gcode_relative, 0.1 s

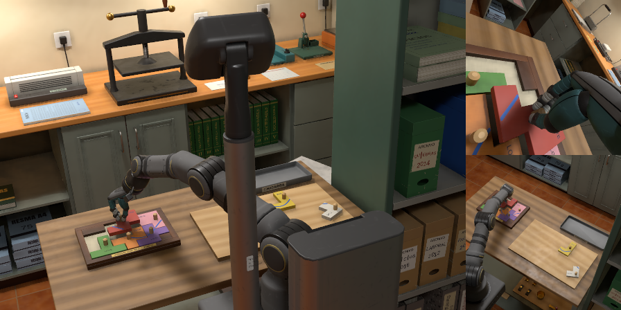R 657 257 912, 0 1 -100, 79 61 1, 6, tips 13 28 104, 18 46 106, 3 48 105. Base. Camera -908 513 1851, 83 -34 -44, -39 -92 -5

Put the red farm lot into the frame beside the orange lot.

G91 G1 X-0.7 Y-0.2 Z-1.6 A-0.2 B0.2 C0.0 S0.0
